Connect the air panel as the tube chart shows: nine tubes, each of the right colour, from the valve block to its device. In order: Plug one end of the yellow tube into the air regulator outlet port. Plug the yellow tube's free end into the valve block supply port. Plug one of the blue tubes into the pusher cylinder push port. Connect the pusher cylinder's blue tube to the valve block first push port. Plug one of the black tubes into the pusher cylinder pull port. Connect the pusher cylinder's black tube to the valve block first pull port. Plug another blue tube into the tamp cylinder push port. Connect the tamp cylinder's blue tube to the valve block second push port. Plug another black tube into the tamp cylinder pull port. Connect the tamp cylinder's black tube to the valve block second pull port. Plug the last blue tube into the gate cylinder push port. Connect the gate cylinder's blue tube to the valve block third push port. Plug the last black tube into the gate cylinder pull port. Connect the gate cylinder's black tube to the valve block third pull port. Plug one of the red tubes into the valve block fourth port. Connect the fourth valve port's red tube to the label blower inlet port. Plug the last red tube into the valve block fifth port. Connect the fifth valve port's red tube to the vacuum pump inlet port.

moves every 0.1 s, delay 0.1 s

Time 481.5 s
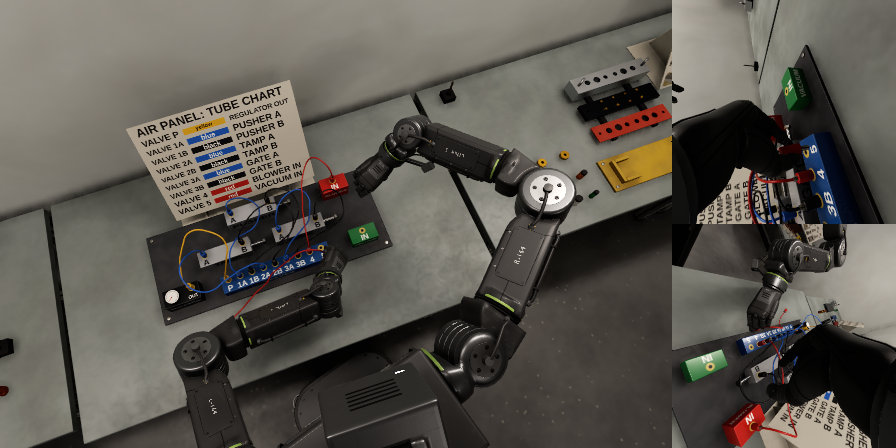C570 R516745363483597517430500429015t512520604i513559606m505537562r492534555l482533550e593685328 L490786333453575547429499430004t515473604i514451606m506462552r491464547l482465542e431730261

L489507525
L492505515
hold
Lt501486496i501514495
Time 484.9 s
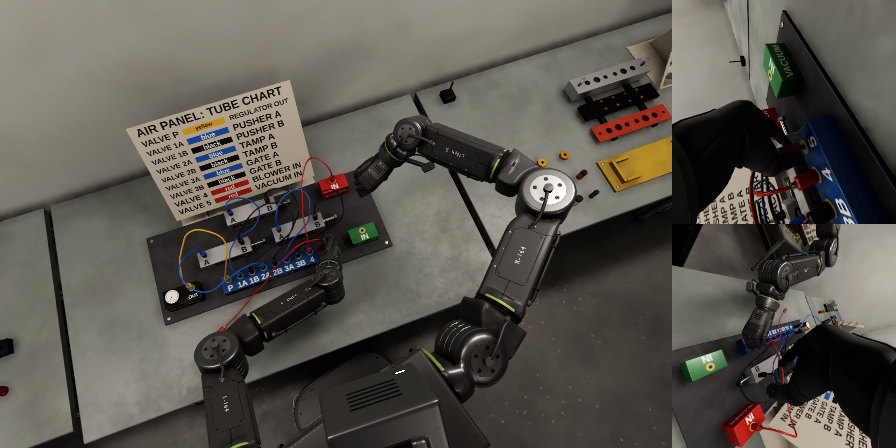C570 R517745363483597517430500429015t512520604i513559606m505537562r492534555l482533550e592685328 L487792341444568547429490430003t514472604i513450606m506462553r491464547l482465543e438736260

L499502498
hold
hold
L500501499
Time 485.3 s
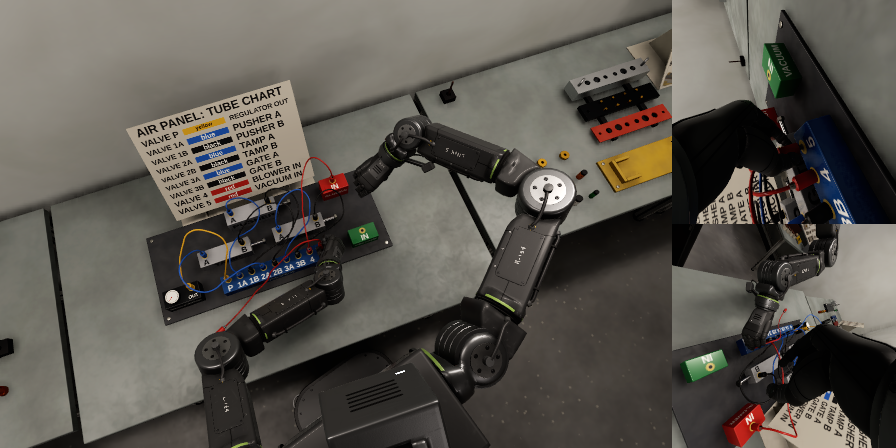C570 R517745363483597517430500429015t512520604i513559606m505537562r492534555l482533550e592685328 L487793341444568547429490430003t514472604i513450606m506462553r491464547l482465543e438736260

L500500500t501489496i502513495
Lt501496499i501505499
L500500499t500501500i500499500
L500500499t500501500i500498500
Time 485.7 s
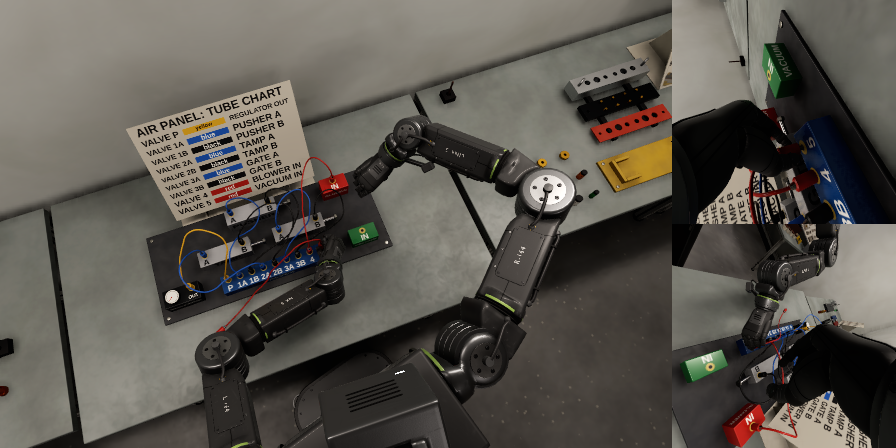C570 R516745363483597517430500429015t512520604i513559606m505537562r492534555l482533550e592685328 L487793341444568547429490430004t514473604i513450606m506462553r491464547l482465543e439736260

Lt500501500i500498500
Lt500502500i499498500
Lt500505500i499493500m500500501r500501501l500501501
Lt500506499i500494499m500499503l500500502
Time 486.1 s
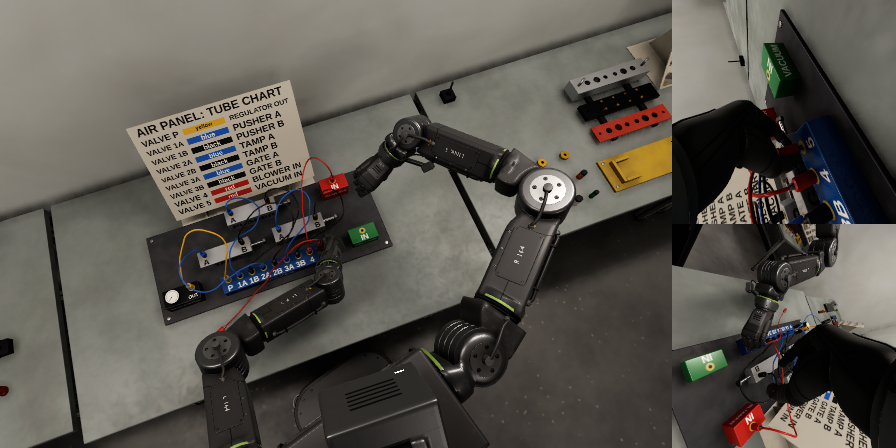C570 R516745363483597517430500429015t512520604i513559606m505537562r492534555l482533550e592685328 L487793341444568547429490430008t513475605i513447606m506462553r491464547l482465543e439736260

Lt499504500i500496499m500501504r500502505l500501503
Lt499500500i500500499m500502507r500501503l501502505
L500498499m500501504r500501506
L500493498m499499503l500500502
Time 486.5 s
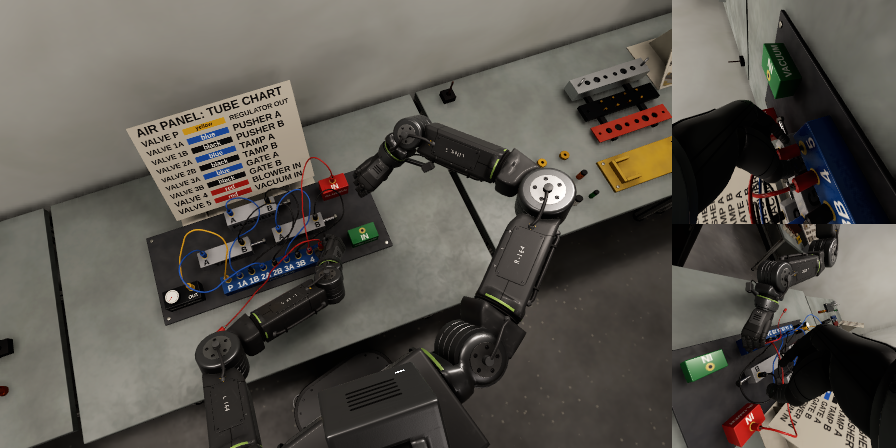C570 R516745363483597517430500429015t512520604i513559606m505537562r492534555l482533550e593685328 L487793341444568547429490430014t513479604i513443605m506463558r492465551l482467547e439736260

L499487498m499500502r500501504l500500501
L499483498m500500502r500500502l500500501
L498483498l501501502
L499487498m500500502
